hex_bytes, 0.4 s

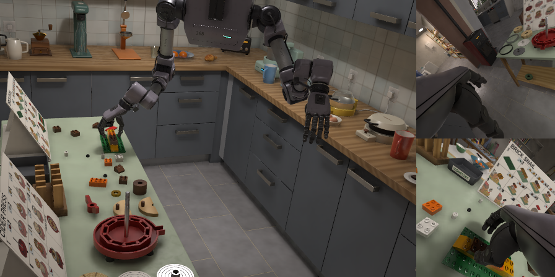R -348 820 1817, 0 100 0, -96 0 -29, 48, tips 15 15 124, 23 78 125, 5 79 125, -11 40 66, -27 38 59. L 398 552 1389, 0 100 0, 17 0 99, 96, tips 15 12 123, 26 -105 124, 5 -106 125, -16 -106 122, -40 -102 103. Base. Camera 1730, 4 40 92, 99 -10 0

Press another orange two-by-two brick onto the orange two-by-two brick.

ACE9598117FD7F683F7EF800800800800800800800800800800800800800800800800800800800800800000800800800800800800800800800800800800800800800800800800
